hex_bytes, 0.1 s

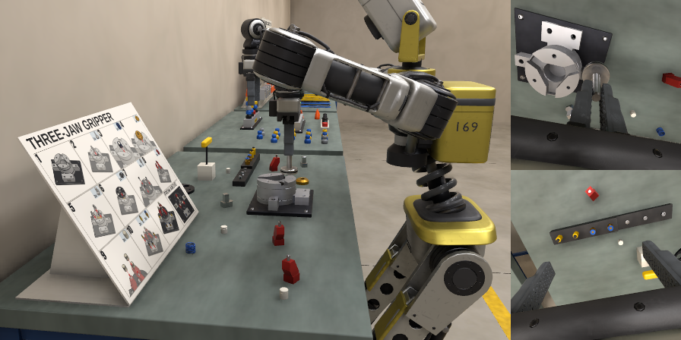R -5 172 1486, 0 100 0, -13 0 -99, 110. L 76 240 1073, 0 100 0, -13 0 -99, 11. Base. Camera 1257, 0 26 97, 100 0 0

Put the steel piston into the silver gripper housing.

8008008008008008000007D27A0807800800800FF1800800800
